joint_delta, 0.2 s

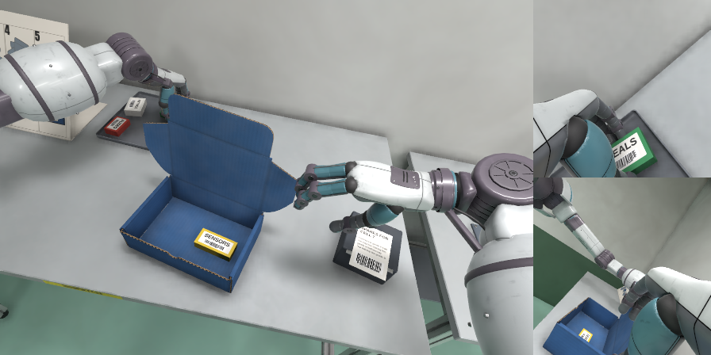R joints 102 47 -63 73 142 -85 -79, 768 -205 210, -12 52 -85, -19 83 53, 66, tips 21 15 153, 30 101 154, 6 101 154. L joints 98 33 -58 55 46 -59 27, 1031 353 26, 2 1 -100, -99 -13 -2, 50, tips 21 -22 153, 30 -92 154, 5 -93 154. Torso joints 382. Base. Camera 454 -207 599, 63 23 -74, 46 -88 13

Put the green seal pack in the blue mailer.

R500500500500500500500501t500501500i500500500m500500500 L500500500500500500500485t502482497i499512498m501506499 B500500500
